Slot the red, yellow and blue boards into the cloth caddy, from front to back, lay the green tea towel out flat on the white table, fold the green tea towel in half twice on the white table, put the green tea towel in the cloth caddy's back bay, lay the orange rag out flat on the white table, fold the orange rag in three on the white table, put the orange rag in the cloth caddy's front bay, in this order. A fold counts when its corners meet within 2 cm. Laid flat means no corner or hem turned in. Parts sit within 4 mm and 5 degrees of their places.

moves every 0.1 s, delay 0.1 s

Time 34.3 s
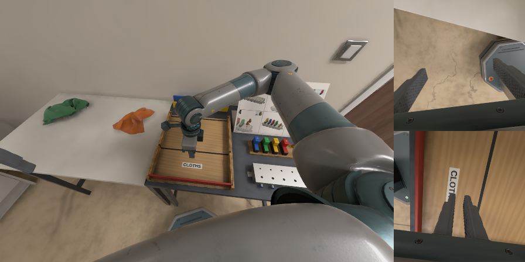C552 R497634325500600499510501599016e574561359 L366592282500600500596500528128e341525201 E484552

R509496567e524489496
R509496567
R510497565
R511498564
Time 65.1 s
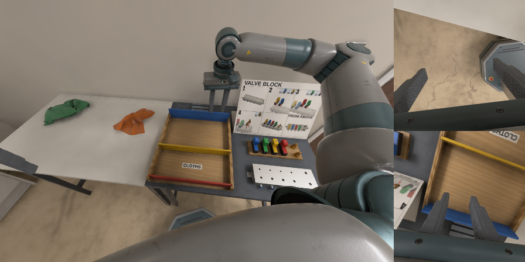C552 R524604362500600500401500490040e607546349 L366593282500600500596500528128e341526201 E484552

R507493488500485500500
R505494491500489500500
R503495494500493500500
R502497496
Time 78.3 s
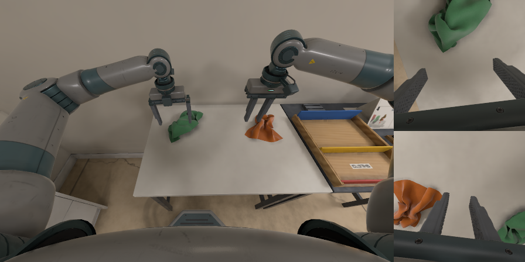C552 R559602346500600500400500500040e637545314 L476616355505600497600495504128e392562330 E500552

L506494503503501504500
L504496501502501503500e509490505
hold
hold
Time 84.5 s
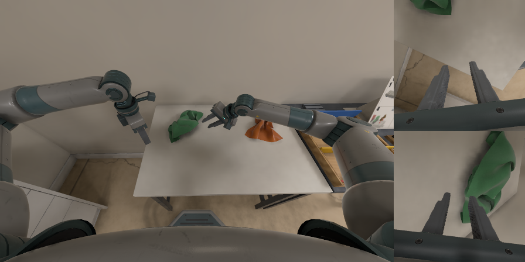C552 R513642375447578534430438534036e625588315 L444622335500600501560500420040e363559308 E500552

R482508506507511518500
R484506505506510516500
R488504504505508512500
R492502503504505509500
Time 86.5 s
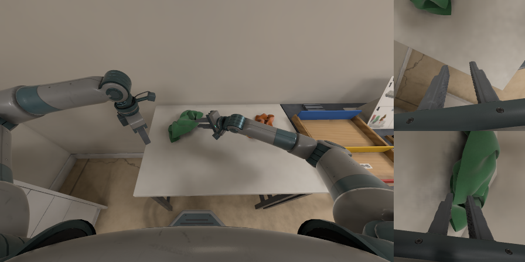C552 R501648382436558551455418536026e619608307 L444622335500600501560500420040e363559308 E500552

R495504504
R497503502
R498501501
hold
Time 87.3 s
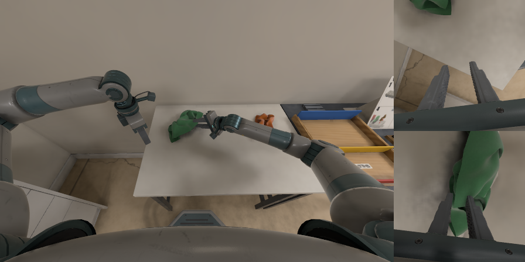C552 R499651385436558551455418536026e616609308 L444622335500600501560500420040e363559308 E500552

R501499499500500500490
R501499499500500500492
R500499499500500500492
hold
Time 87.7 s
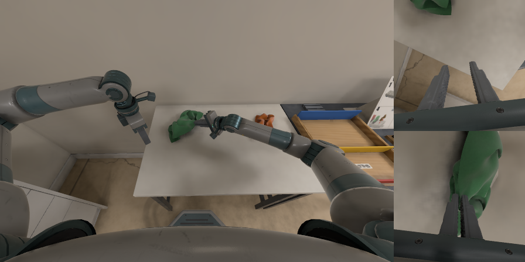C552 R499651385436558551455418536004e616609308 L444622335500600501560500420040e363559308 E500552

R500499499500500500495
hold
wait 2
R501497498
R503495497
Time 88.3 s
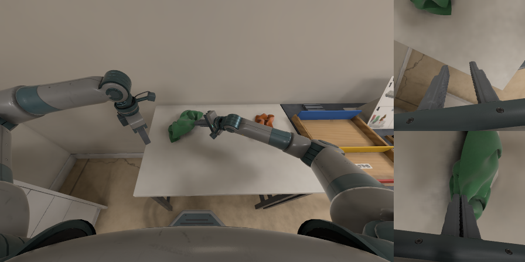C552 R499651385436558551455418536002e616609309 L444622335500600501560500420040e363559308 E500552

R505490496
R507486495
R509479495
R511473495
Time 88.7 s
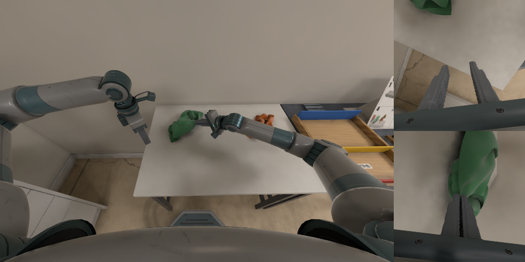C552 R500648384436558551455418536002e618608308 L444622335500600501560500420040e363559308 E500552

R512469494
R513468494
R511471493
R510476494
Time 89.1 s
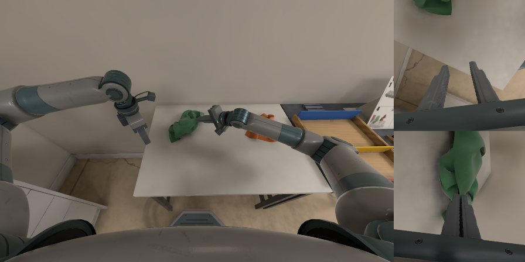C552 R504639382436558551455418536002e622603308 L444622335500600501560500420040e363559308 E500552

R508482496e509487502
R505488497
hold
R502496499
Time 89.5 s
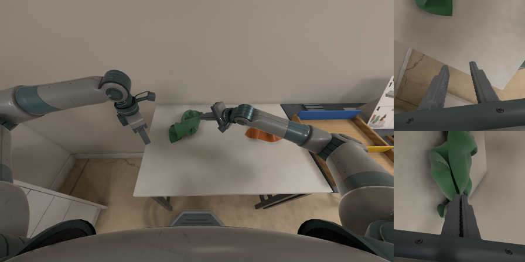C552 R506633381436558551455418536002e625599308 L444622335500600501560500420040e363559308 E500552

hold
hold
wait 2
R502498498500501500500 L502500501
R504497497500503500500 L504502503500501500500
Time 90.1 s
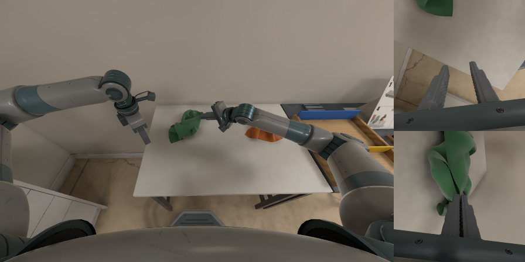C552 R507633381436558551455418536002e626599309 L444622335500600501560500420040e363559308 E500552

R507495495499505499500 L507505505500502500500
R511492493498508498500 L511508508500503500500
R516488491497511497500 L514511512500505500500
R521485490496514496500 L517514516500506500500
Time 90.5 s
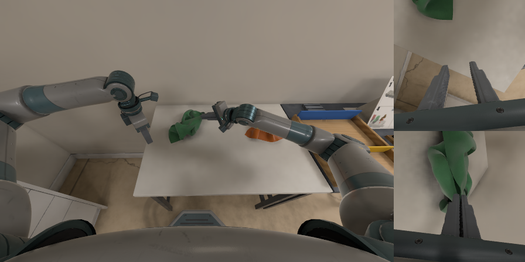C552 R509631380440559554456419540002e626599308 L446624337500600500558500418040e365560310 E500552

R525483488495516496500 L519515518500507500500
R526482487495517496500 L520516519500507500500
R526482485495517496500 L521517518500507500500
R525482485495517496500 L520518517500506500500
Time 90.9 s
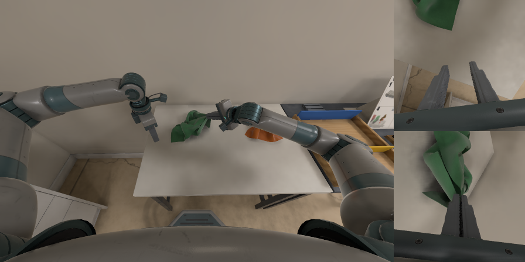C552 R516626376452564560461423551002e627599307 L452629343500600500552500414040e371563315 E500552

R523484487495515496500 L518517515500506500500
R520486490496513496500 L515514513501505500500
R515490493497510497500 L511510510
R509493495498507498500 L508506506501502499500
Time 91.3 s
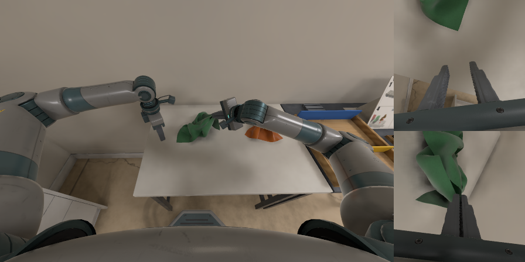C552 R524622373464569563467428560002e627597308 L457634348500600499546499411040e377567320 E500552

R505496496 L505503504
L502501501
L501500500500501500500
hold
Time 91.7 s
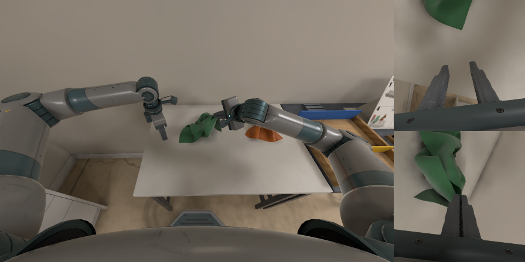C552 R525620372468570564469429563002e626596310 L459635349500600500545500411040e379568321 E500552

hold
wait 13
L501500500
L502501501500501500500
L505503501500503500500
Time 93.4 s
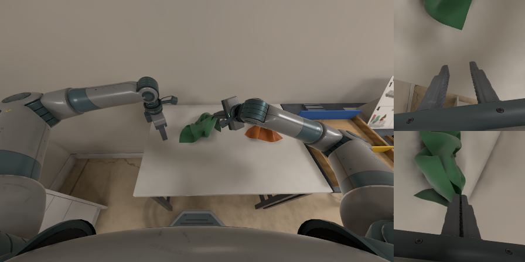C552 R525621372468570564469429563002e626596310 L459636350500600500544499410040e379568321 E500552

L507505502500505500500
L510507502501507500500
L513510503501508500500
L517512503501510500500
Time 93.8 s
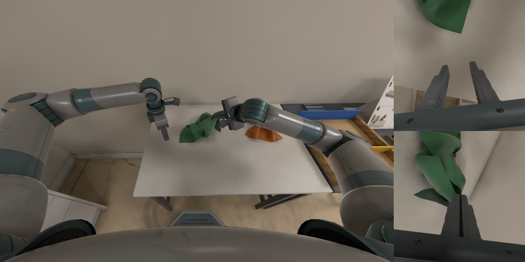C552 R525621372468570564469429563002e626596310 L461637350500600500539500408040e381569322 E500552

L520513504500512500500
L521513505500513500500
L521513506500513500500
L521513506501513500500
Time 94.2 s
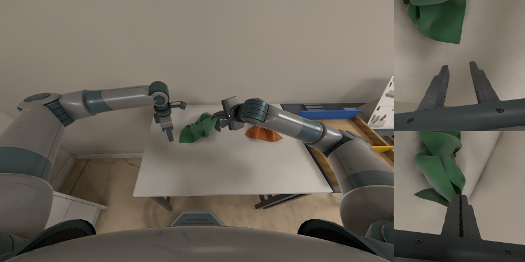C552 R525621372468570564469429563002e626596310 L467642352500600500527500404040e386571325 E500552

L521512506501513500500
L521513506501514500500
L521514506501515500500e521504510
L518517505500512500500
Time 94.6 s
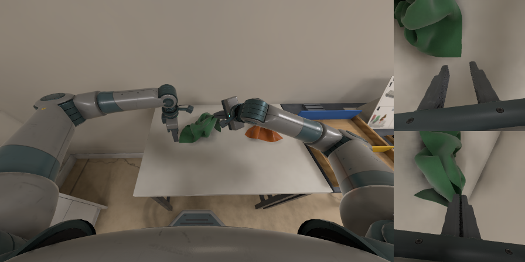C552 R525620372468570564469429563002e626596310 L474646354500600500513500401040e392573328 E500552

L515520504500509499500
L509521501
L505522499
L502519499
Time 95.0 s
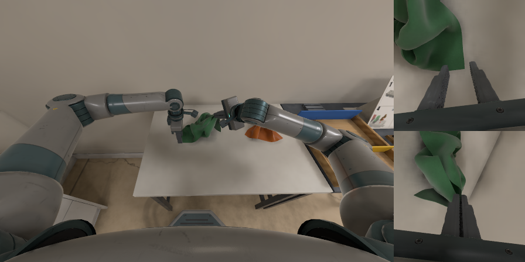C552 R525620372468570564469429563002e626596310 L478653356500600500503500400040e397576330 E500552

L501516498501500500500
L501511499
L501507500
hold
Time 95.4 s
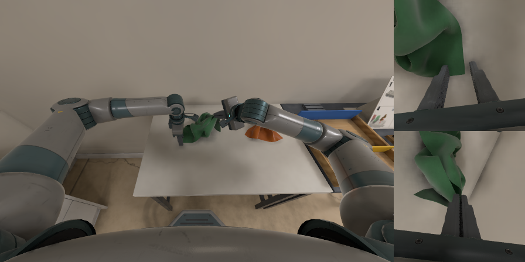C552 R525620372468570564469429563002e626596310 L479657356500600500503500400040e398579330 E500552

hold
hold
L500503499499500500495
hold
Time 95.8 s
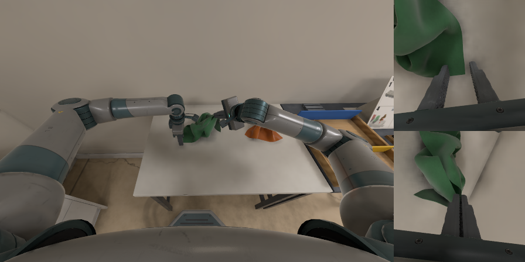C552 R525620372468570564469429563002e626596310 L479657356500600501503501400038e399579330 E500552

L500503498499500500495
hold
L499503497499500500495
hold
